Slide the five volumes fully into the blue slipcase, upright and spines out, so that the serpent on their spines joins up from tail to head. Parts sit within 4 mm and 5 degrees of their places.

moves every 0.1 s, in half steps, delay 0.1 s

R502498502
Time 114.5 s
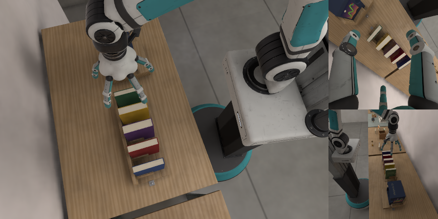C570 R471650334500600500514500401158t500410647i585472647m553573647r447573647l415472647e565549344

Ri502499499l498499499
Ri510497495l490497495
Ri519494489l481494489
Ri518494489l482494489
Ri516495489l484495489
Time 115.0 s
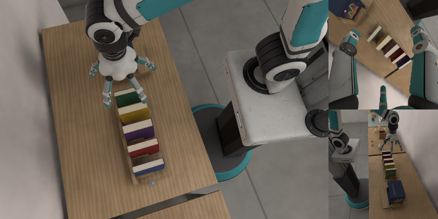C570 R471650334500600500514500401158t500410647i594469643m553573647r447573647l406469643e565549344

Ri512496490l488496490
hold
hold
Ri502500499l498500499
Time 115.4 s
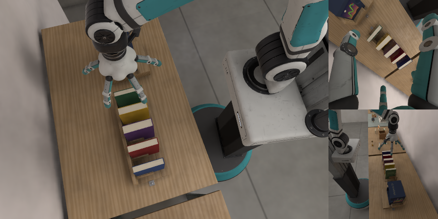C570 R471650334500600500514500401158t500410647i611464630m553573647r447573647l389464630e565549344

B497498500
B490494500
B480488500
B470483500
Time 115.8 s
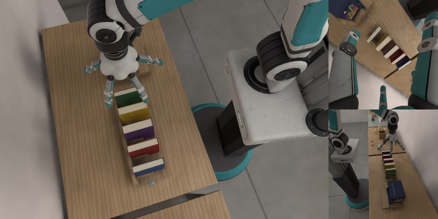C570 R473651335500600500514500401158t500410647i613464629m553573647r447573647l387464629e567549346

B462477501
B455473501
B449469501
B444467501
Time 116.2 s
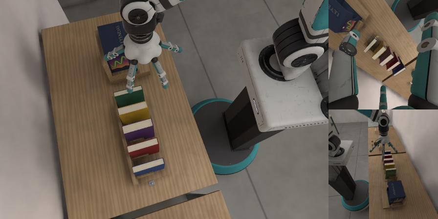C570 R489650348500600500514500401158t500410647i613464629m553573647r447573647l387464629e581549357

B442466501
B443466500
B445467500
B448469501
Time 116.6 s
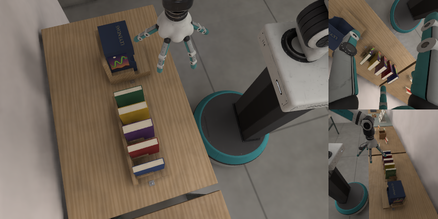C570 R512650366500600500514500401158t500410647i613464629m553573647r447573647l387464629e602549374

B453472501
B459476501
R500500500 B468481500
B477487500
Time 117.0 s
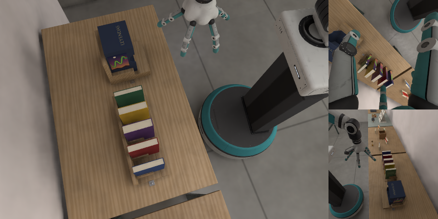C570 R529650380500600500515500401158t500410647i613464629m553573647r447573647l387464629e620549389

B487493500
hold
hold
hold
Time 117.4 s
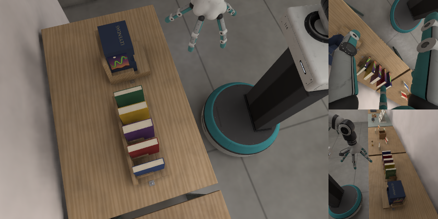C570 R533650383500600500515500401158t500410647i613464629m553573647r447573647l387464629e626549394

hold
hold
R498518465493496507500
R490538425485494514500
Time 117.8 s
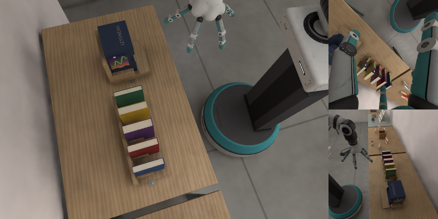C570 R532651382499600500515500401158t500410647i613464629m553573647r447573647l387464629e626549394

R485548406483494515500
R484546404481494517500
R490546405481496519500l500499500
R497548408481498519500
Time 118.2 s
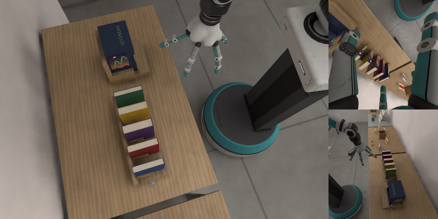C570 R529660364490599489520491402158t500410647i613464629m553573647r447573647l387464629e623550391

R499548409481498519500i500499500
R499548409483500519500
R505550410482502521500
R513552411484504524500
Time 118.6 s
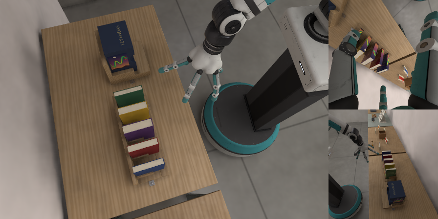C570 R527670344477595477523482404158t500410647i613463629m553573647r447573647l387463629e620551386

R523554415485508528500
R528554420487512530500
R537554437490516533500
R545552459498518534500
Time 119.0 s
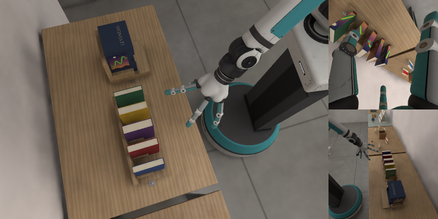C570 R530682325459586469521476405158t500410647i613463629m553573647r447573647l387463629e617553379

R550544482505520533500
R548536504509518532500
R545526522513516533500
R545518536515516531500
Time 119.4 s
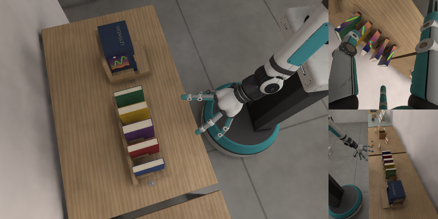C570 R540692320434572480513484402158t500410647i613463629m553573647r447573647l387463629e616556368

R543508546519514530500
R539500547520512528500
R523498532513508518500
R508498514
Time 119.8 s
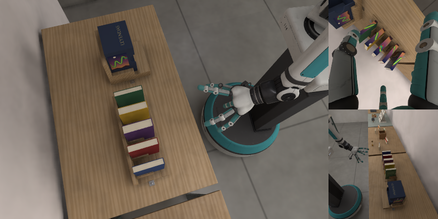C570 R548693329419558495505499400158t500410647i613463629m553573647r447573647l387463629e618560359

hold
hold
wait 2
R504496503
hold
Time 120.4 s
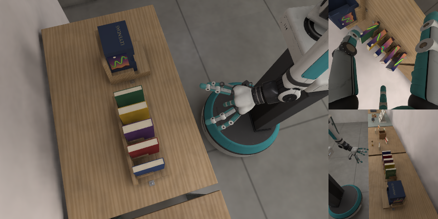C570 R548693330418557497504500400158t500410647i613463629m553573647r447573647l387463629e618560358

hold
hold
R482512499500498502500t500502500m499499500r501499500
R462526498499494504500t500505500m497496500r503496500
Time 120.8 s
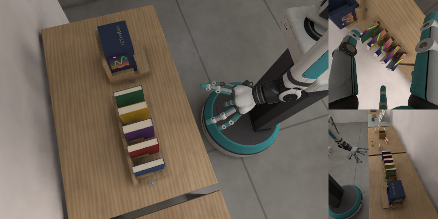C570 R548693330418557497504500400158t500410647i613463629m553573647r447573647l387463629e619560358

R452534496499492506500t500509500m495493500r505493500
R450532496497492506500t500510500m494492500r506492500
R454530494497492506500t500510500m494491500r506491500
R456530495499492506500t500508500m494491500r506491500
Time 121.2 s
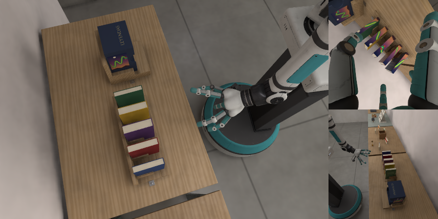C570 R539699328417555492509500400147t500419647i613463629m548566647r452566647l387463629e609567354

R458530495499492506500t500506500m494491500r506491500
R458530495499492506500t500505500m493491500r507491500
R456530497499492506500t500505500m493491500r507491500
R456530495499490506500t500507500m493491500r507491500
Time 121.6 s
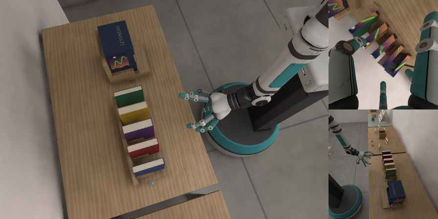C570 R529706327415551487515499401123t500428647i613463629m541555647r459555647l387463629e600575351

R456528495497490506500t500508500m493491500r507491500
R456528495497492504500t500508500m493491500r507491500
R456528495499492506500t500508500m493491500r507491500
R456528495499492506500t500508500m493490500r507490500
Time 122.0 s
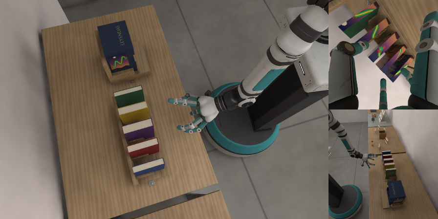C570 R519713325414548481521499402100t500437647i613463629m532545647r468545647l387463629e591583351

R456530497499492506500t500508500m493490500r507490500
R454532498499492506500t500509500m493490500r507490500
R454532496499492506500t500510500m493490500r507490500
R458526495499492504500t500511500m497495500r503495500
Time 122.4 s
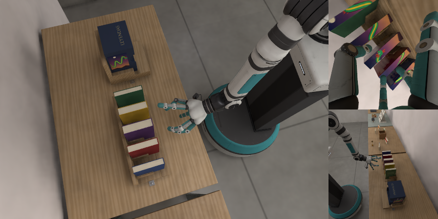C570 R509720323413544476527500404075t500447647i613463629m524534647r476534647l387463629e583593352

R476514498t500511500m497495500r503495500
R492504501t500511500
R502498502t500508500
Rt500509497i499501501m495493497r505493497l501501501
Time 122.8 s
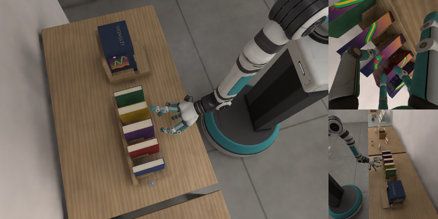C570 R502724322414542473530500405056t500460647i613463629m520527647r480527647l387463629e579598353

Rt500502500i500501500m499500500r501500500l500501500
Rt500501500i501500499m500500499r500500499
R482498497t500501501m502503501r498503501l499500499
R450500485
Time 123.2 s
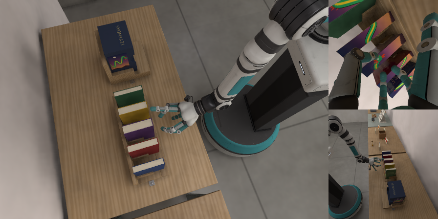C570 R503724322414542473530500405047t500466646i612464630m518525646r482525646l388464630e579598353

R426500479
R422498481498498502500
R436496485t500503500m498497500r502497500
R457494493t500506500m496494500r504494500
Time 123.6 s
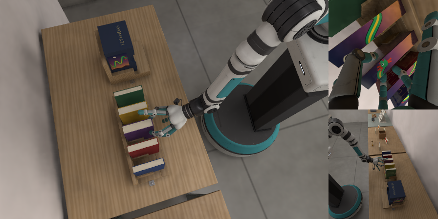C570 R489724318413542473530500405049t500468646i613463629m519526647r481526647l388464629e576602354

R478494496t500509500m494492500r506492500
R492494501500500500500t500511500m500500499r500500499
Rt500502498i499500501m498498498r501498498
Rt500513492i496501504m492488493r507489493l504501503
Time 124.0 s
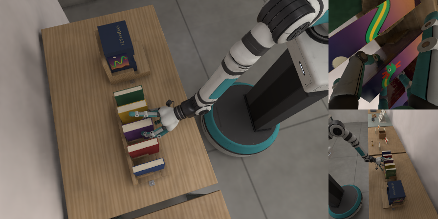C570 R483723316413542472530500405036t500475647i613463629m516522647r485522647l388464629e574604355

Rt500522484i494502505m485477485r514477486l506502505
Rt500528480i494502505m483475482r516475483l506502505
R503498505i494502505m486477484r514477484l506502505
Rt500529481i494502505m489476486r513476485l506502505
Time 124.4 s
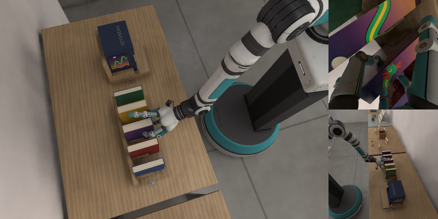C570 R482724316413542472530500405031t500477645i608465634m511521644r488520645l392465633e574604355

Rt500528481i494502505l506502504
R511490508i494502504m491476486r511475485l506502504
R526480513i495502503m491475486l507502504
R548468518i496501502m491475485l507502504
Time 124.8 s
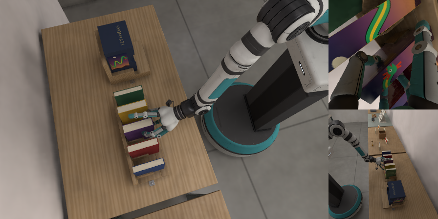C570 R483724317413542472531500405030t500477645i602467638m510521645r489520645l398467638e574604355

R567462526499502504500i495502503l507502504
R579460528499504506500t500529480i494502503m492475485r510475484l506502503
R586462529i494502503m492475486r509475485l506502503
R584466532499504504500
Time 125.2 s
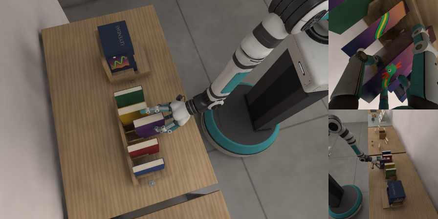C570 R496717321413541473530499404030t500477645i595469642m511520644r489520645l407470643e579595355

R577468535499504506500i496501502m492475486r508474485
R562474543
R545480556499502504500
R524486571499502504500m493475487r507474485
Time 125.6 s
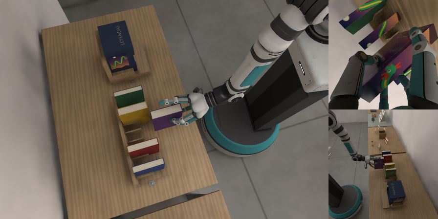C570 R511712327411539474528500404030t500476645i591470644m511519644r489520645l411471645e584587356

R506486582
R492490594
R480496604m494475486r505474485
R475498609
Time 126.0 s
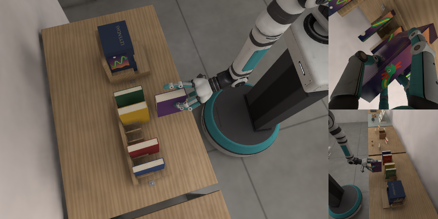C570 R514709345411538475527500404030t500476645i590471645m511519645r489520645l411471645e581584366

R473494611
R475492611m495475487r504474485
R475494609
R474494607
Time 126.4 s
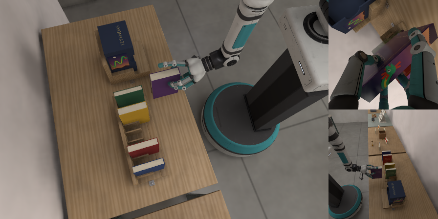C570 R508709368411538475527500404030t500476645i590470645m512519645r489519645l411471645e575584386

R471492609
R471492609m496476487r503473485
R472492607
R473494601t500530479m497475487
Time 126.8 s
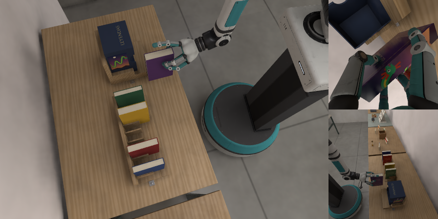C570 R502708391411537475527500404030t500476645i589470645m512519645r489519645l411471645e575584405

R474496593
R478496583m498476488r502473486
R484492572
R491490551
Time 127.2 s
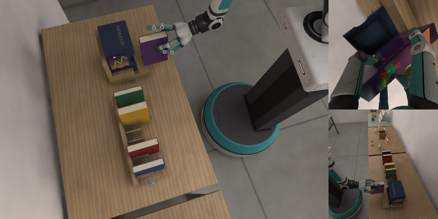C570 R496708411411537475527500404029t500475645i589470645m512518645r489519645l411471645e577586419

R498492524
Rt500531479m499476489r501473486
hold
hold
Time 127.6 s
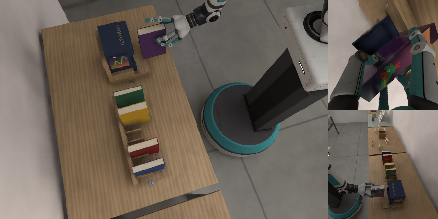C570 R495707418411537475527500404029t500475645i589470645m512518645r489519645l411471645e578586423

Rm500476489r500473486
hold
R502496498
hold
Rm501476489r499473486
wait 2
R491502531500500500500t500531478m502476489r498473486
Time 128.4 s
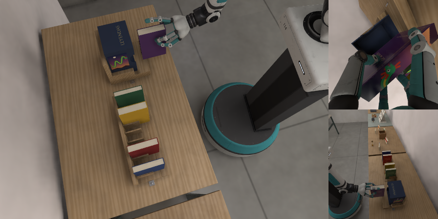C570 R494708417411537475527500404030t500475645i589470645m512518645r488518645l411471645e578586423

R479510561500500498500
R472512570501500496500
R474514556501498496500
R472510536m503476490r497473486
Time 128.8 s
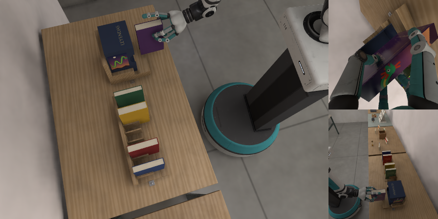C570 R490710427412539475527500404030t500475645i589470645m512518645r488518645l411471645e578589428

R471510517
R471506503
R473504493
R471500493500502500500t500532478m504476490r496473486
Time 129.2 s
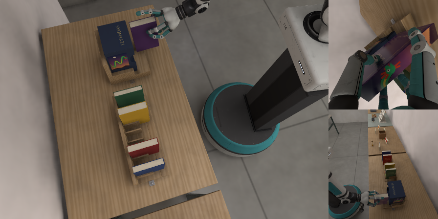C570 R484713432412540474528499404030t500475645i589470645m512518645r488518645l411471645e576594430

R466500494
R464500496500506500500
R465498494500506502500
R463500494499502504500m505476490r495473487
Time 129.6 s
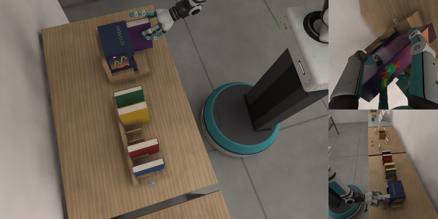C570 R476714431412541476526499403030t500475645i589470645m513518645r488518645l411471645e573597428

R458500495499498504500
R461498491
R469498491500500502500
R485498495
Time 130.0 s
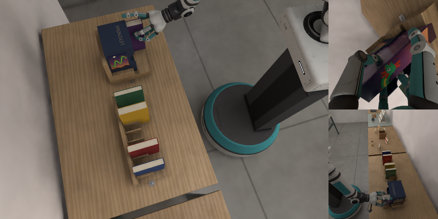C570 R468714429411539475527499404030t500475645i589470645m513518645r488518645l411471645e571601426

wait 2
R502498500t500525484m502482493r497479491
Rt500509496m500495498r500494498
Rt500499500m501500500r499500500
Rm501500500r499501500
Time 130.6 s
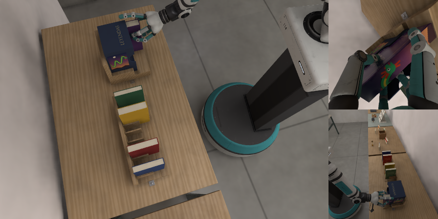C570 R465714429411538475527500404031t500474645i589470645m512519645r488519645l411471645e570602426

Rt500499500m501500500
Rm501500500r498500500
Rt500498500m503502500r497501500
Rt500497500r497501500
hold
R502498500t500500499r498501500
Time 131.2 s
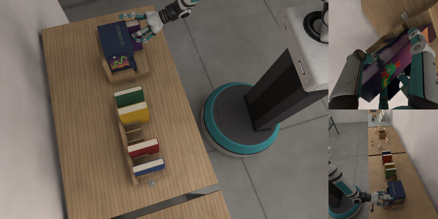C570 R465714429411538476526500403038t500471646i589470645m515521645r486522645l411471645e570602426

R508498501t500501500
R539496511t500496500i510497495m504505500r496505500l490497495
R572496518t500495501i513496492m505506501r495506501l487496492
R586496517t500495501i513496492m504506501l484494490
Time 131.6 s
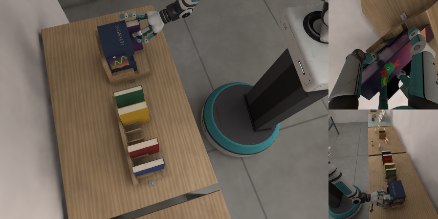C570 R468714430411538476526500403041t500470646i591470644m516523645r484523645l409471644e571601426

R581498504t500501501i516495487m500500501r500500501l483494488
R561500474t500504501m498497501r502497501
R543504440
R529508412t500505500i504499497m497496500r503496500
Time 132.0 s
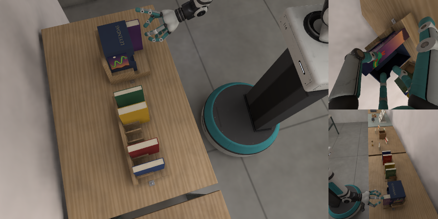C570 R484714430411538476526499403049t500468647i609464632m519526646r481526646l390464632e575595429

R525512399t500508497i501500500m496495498r504494498l501500501
R526512395t500502500i501500500m499499500r501499500l499500499
R530510396m500499500r500499500
R528508393t500498501r499501501l499500499
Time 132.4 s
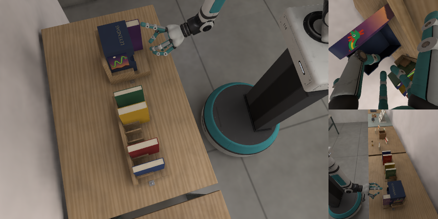C570 R490717410411538476526500403036t500475645i613463629m516522646r485521646l388463630e571594418

R524508393
R522506392
R524504393500498500500
R526504393
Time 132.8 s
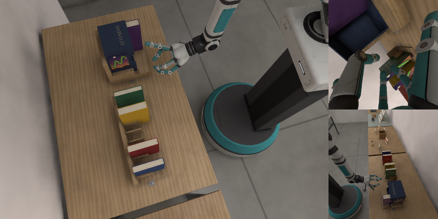C570 R495719387411538476526500403039t500473646i613463629m517522646r484522647l387463629e568594401

R524504395
R522502394500498498500
R520502396
R519500398
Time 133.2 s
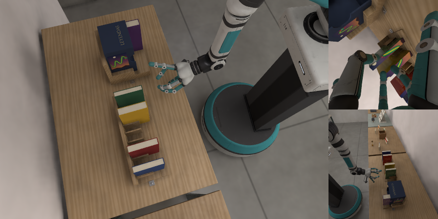C570 R499720364411539475527500404039t500473646i613463629m517522646r484522647l387463629e569594382

R519500400
R521502400500498498500
R521502400
R521502398
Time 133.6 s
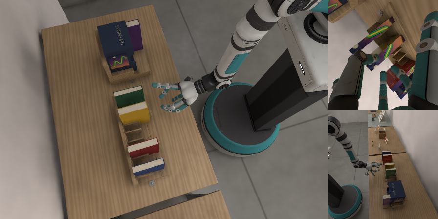C570 R503721342412540474528500404039t500473646i613463629m517522646r484522647l387463629e574595365

R522504396
R522506396500498498500
R520506396
R519504398
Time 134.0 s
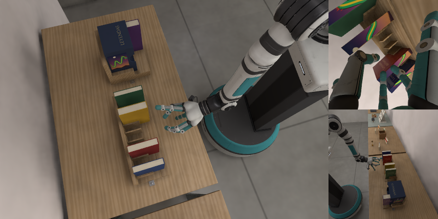C570 R507722319413541474528500404039t500473646i613463629m517522646r484522647l387463629e582597349

R521504398500498500500
R520502404
R521502412500498498500
R517498424
